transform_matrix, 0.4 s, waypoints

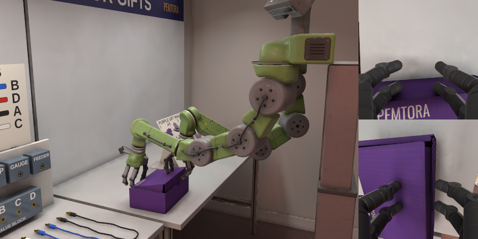R 502 -39 117, 24 0 -97, -97 2 -24, 49, tips 19 -32 146, 18 33 147, -18 33 146, -18 -33 146. L 671 35 82, 24 -14 -96, -5 -99 14, 48, tips 18 32 146, 18 -32 146, -18 -32 146, -18 32 146. Base. Camera -69 1271 635, 39 -90 -20, -92 -39 0
right matrix: -0.018 -0.969 0.244 0.502 -1.000 0.018 -0.003 -0.039 -0.001 -0.244 -0.970 0.117; gripper: 0.049; thumb: 0.019 -0.032 0.146; index: 0.018 0.033 0.147; middle: -0.018 0.033 0.146; ring: -0.018 -0.033 0.146
left matrix: 0.970 -0.051 0.236 0.671 -0.017 -0.989 -0.144 0.035 0.241 0.135 -0.961 0.082; gripper: 0.048; thumb: 0.018 0.032 0.146; index: 0.018 -0.032 0.146; middle: -0.018 -0.032 0.146; ring: -0.018 0.032 0.146
base: 0.000 0.000 0.000

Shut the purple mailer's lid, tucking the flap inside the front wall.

right matrix: -0.018 -0.985 0.173 0.489 -1.000 0.018 -0.003 -0.039 -0.001 -0.173 -0.985 0.096; gripper: 0.069; thumb: 0.019 -0.045 0.146; index: 0.018 0.043 0.146; middle: -0.018 0.043 0.146; ring: -0.018 -0.046 0.146
left matrix: 0.970 -0.053 0.238 0.671 -0.019 -0.989 -0.143 0.035 0.243 0.135 -0.961 0.082; index: 0.018 -0.033 0.146; ring: -0.018 0.032 0.147
